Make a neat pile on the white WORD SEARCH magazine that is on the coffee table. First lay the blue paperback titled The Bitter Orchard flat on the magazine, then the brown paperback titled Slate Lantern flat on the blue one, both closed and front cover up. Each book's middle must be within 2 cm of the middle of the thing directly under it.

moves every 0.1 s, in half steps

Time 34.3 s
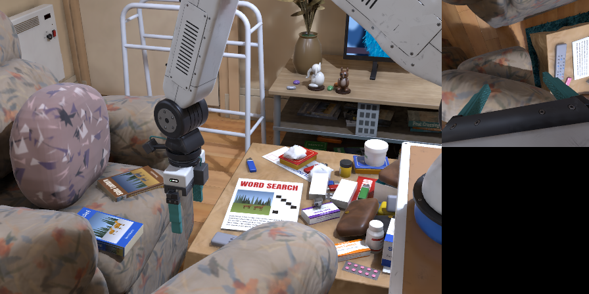C527 R477665491499600500531500595110

R501502502
R498504504500500500500
R493508511503504503500
R487516522504512507500
R476526533506518510500
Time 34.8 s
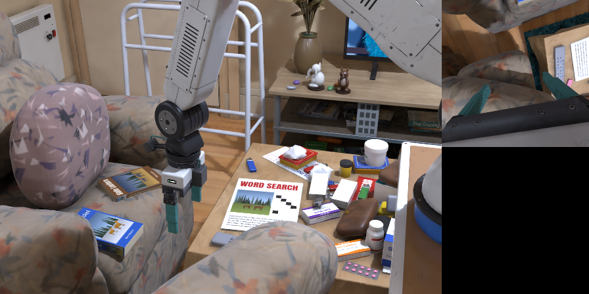C527 R475667495496600503537499593110

R467534548510524515500
R459540560513526518500
R451544572511532525500
R442542590510538534500
R443548582506542542500
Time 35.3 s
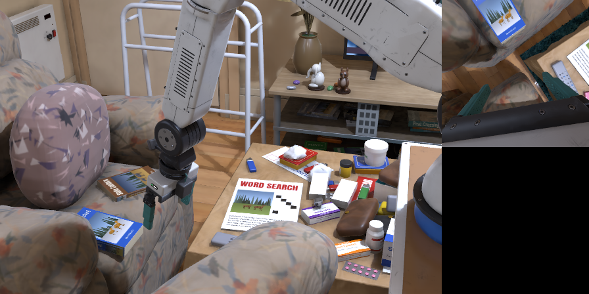C527 R461679512477595520567500575110

R438552570501540548500
R443546584495542554500
R444544573491544555500
R444540560487540556500
R451536554481538558500
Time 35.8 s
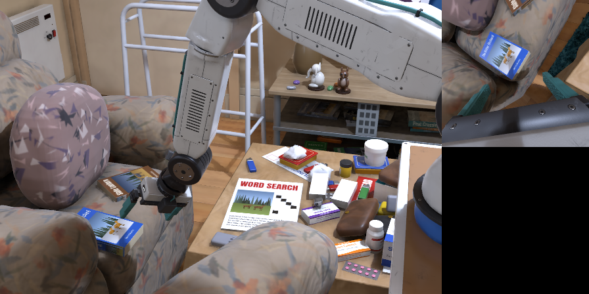C527 R446691530444577530581543540110

R458532546478534558500
R466530537475530557500
R472526526472526554500
R481520518471520550500
R486516512470514546500
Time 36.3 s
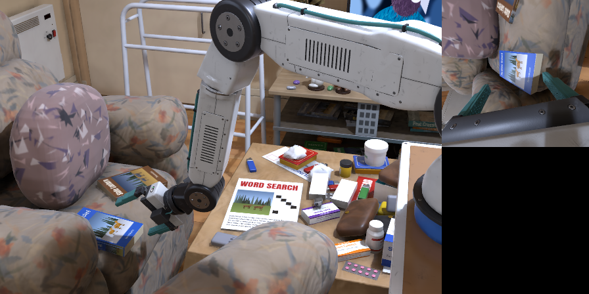C527 R438697537419550531554584506110

R492514506472510539500
R495512504477506532500
R498508501482504525500
R501508502486502517500
R500504503492502509500
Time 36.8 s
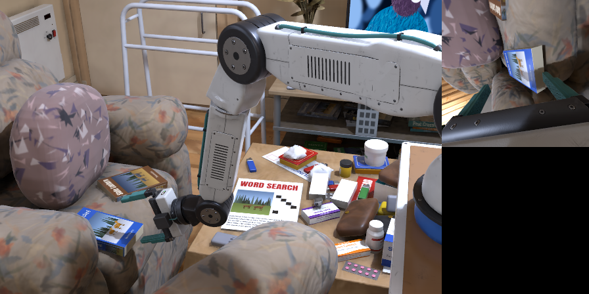C527 R438699538411535528532594487110

hold
R500504500498500501500
hold
hold
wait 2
R498506504
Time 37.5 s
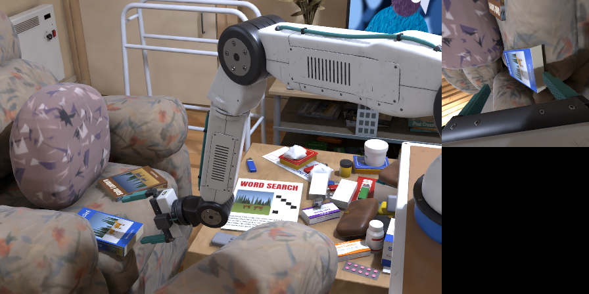C527 R438699538410534528531594486110

hold
hold
R498504501
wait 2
R495516504504500507500
R491528505507500515500
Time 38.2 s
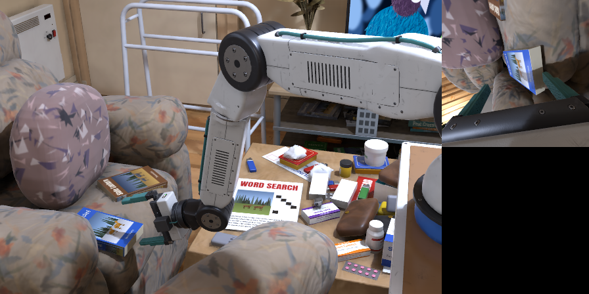C527 R437702538409530529528595488110

R488532505507500518500
R484528506506500516500
R482520507
R480512507
R480506507501500502500
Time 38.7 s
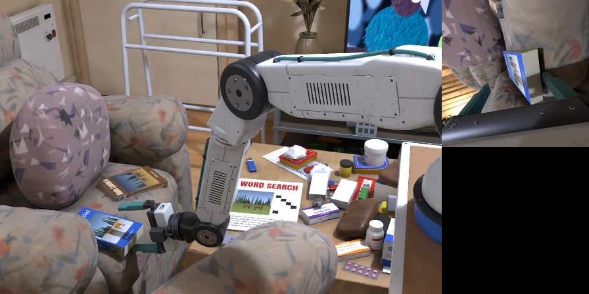C527 R432706539407521530520598492110

R484506506
R490500506
R494496505500500500479
R497488503
R500484500500500500460
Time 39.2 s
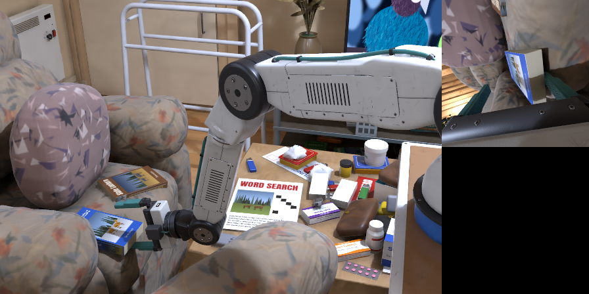C527 R431704540407521530519598492104

R503484500498500501460
R503484500498500501460
R503488500500500500468
R501490502
R501496502
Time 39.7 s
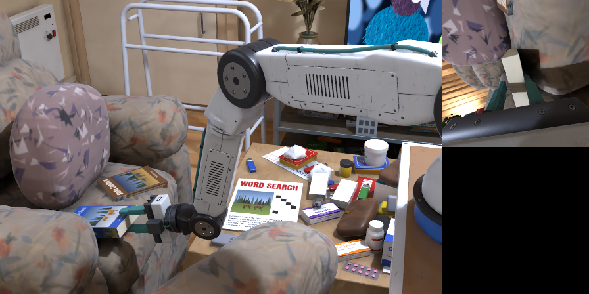C527 R432700540407521530519598492039

hold
hold
R498502501500500500462
hold
hold
